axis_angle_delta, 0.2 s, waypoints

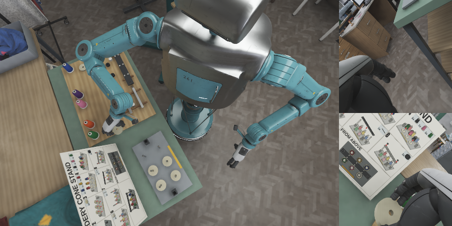R 441 -289 138, 0 0 -100, 85 -53 0, 48, tips 15 15 125, 21 77 126, 4 78 125. L 295 325 -14, 0 0 -100, -100 0 0, 96, tips 15 12 123, 21 -106 124, 4 -106 125. Base. Camera 477 44 928, -27 -15 -95, -41 91 -3

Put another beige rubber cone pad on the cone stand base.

right position: 2.0 5.5 0.4; rotation: 0.32 0.00 0.95 1.6; gripper: 3.3; thumb: 0.1 1.1 -0.1; index: -0.1 -1.0 -0.1; middle: 0.0 -0.3 -0.1
left position: 0.0 0.0 0.0; rotation: -0.86 -0.50 -0.11 0.1
base: 0.0 0.0 0.0
